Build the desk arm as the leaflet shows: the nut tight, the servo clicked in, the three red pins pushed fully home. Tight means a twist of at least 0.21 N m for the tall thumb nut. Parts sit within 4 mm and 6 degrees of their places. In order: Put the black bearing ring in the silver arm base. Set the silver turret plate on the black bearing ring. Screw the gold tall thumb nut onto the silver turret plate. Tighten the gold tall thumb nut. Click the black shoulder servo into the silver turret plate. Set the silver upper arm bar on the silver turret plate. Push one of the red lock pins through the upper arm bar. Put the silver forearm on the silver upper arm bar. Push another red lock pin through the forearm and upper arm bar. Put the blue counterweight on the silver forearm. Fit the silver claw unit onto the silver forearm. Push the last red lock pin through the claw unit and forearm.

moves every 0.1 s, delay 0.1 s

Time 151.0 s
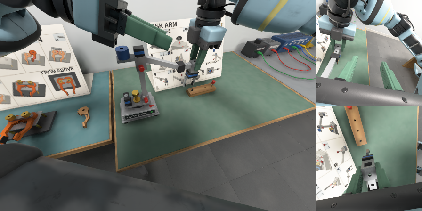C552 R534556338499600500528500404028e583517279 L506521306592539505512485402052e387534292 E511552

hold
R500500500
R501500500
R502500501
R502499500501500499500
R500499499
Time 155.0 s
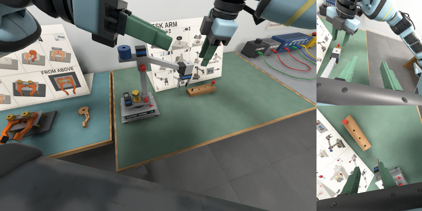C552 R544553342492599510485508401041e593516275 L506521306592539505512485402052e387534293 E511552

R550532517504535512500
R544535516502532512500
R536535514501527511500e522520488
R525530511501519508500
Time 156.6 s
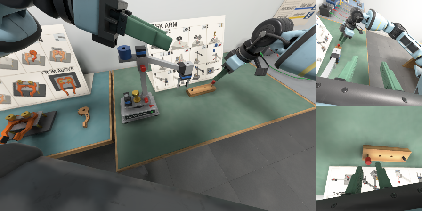C552 R573582355479594527421500439030e612535267 L506522306592539505512485402052e387534293 E511552

R497515504
R498507502
R499503501
hold
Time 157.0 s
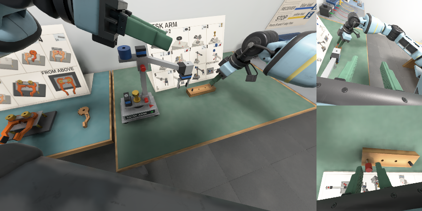C552 R571589357479594527421500438030e611538269 L506522306592539505512485402052e387534293 E511552

hold
R500500500500500500470
hold
hold
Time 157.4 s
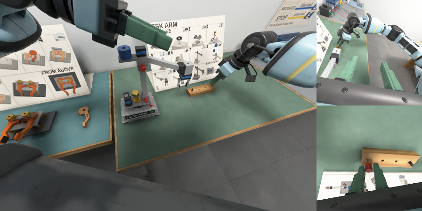C552 R571589357479594527421500439015e610538269 L506522306592539505512485402052e387534293 E511552

hold
hold
R500495500
R500488500
R500483500
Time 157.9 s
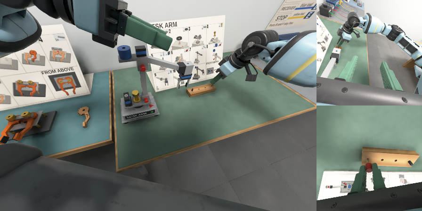C552 R571588357479594527421500439014e610538269 L506522306592539505512485402052e387534292 E511552

R499482499
R495480498500501500500
R490477496500502500500
R482471492500504500500
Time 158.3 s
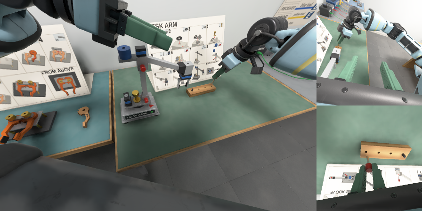C552 R570579356479594527420500439014e610534269 L506522306592539505512485402052e387534292 E511552

R475464489499506500500
R470459486499508500500e492472500
R466457485499508500500
R464457484500509501500
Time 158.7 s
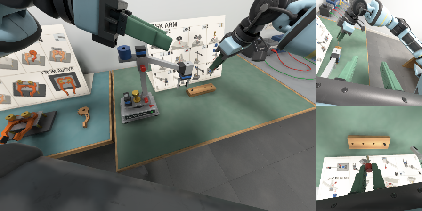C552 R559563351482594529415500448014e608525269 L506522306592539505512485402052e387534292 E511552

R462459483500509501500
R460461482499510501500
R458464481499510501500
R461472482500509500500
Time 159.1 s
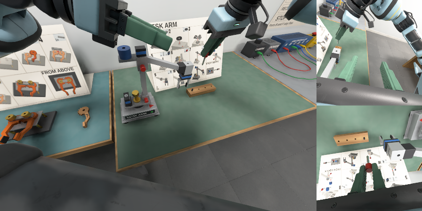C552 R541545343485594531408498461014e601514270 L506522306592539505512485402052e387534293 E511552

R466481485500508500500
R475491489500506501500
R484498493500504501500
R493501497
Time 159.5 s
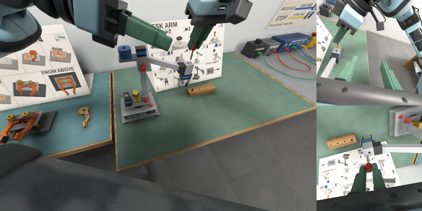C552 R528538337488594532404498471014e593506271 L506522306592539505512485402052e387534293 E511552

R498501499
hold
R500500500
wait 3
R502502501
R502504501
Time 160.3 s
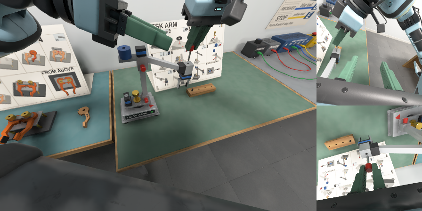C552 R527539337488594532404497472014e592506271 L506522306592539505512485402052e387534293 E511552

R502505501
R500505500
R500506500
R500506500
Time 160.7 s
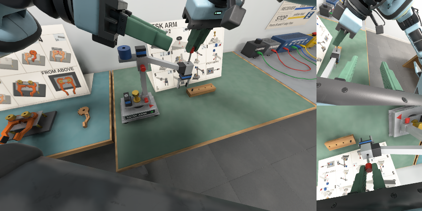C552 R527541337488594532404497472014e593507271 L506522306592539505512485402052e387534293 E511552

R500505500
R500505500
R500505500
R500505500
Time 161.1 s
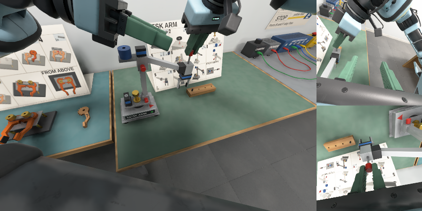C552 R527543337488594532404497472014e594508272 L506522306592539505512485402052e387534293 E511552

R500505500
R500505500
R500505500
R500506500
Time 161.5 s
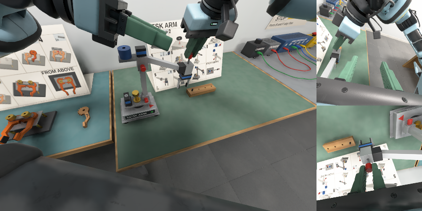C552 R527545337488594532404497472014e594509272 L506522306592539505512485402052e387534293 E511552

R500506500
R500505500
R500505500
R500505500
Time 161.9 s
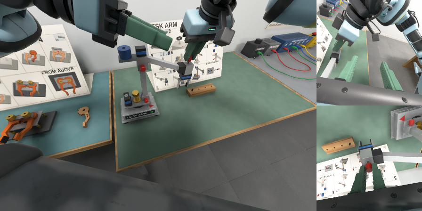C552 R527547337488594532404497472014e595510272 L506522306592539505512485402052e387534293 E511552

R500505500
R500505500
R500506500
R500505500
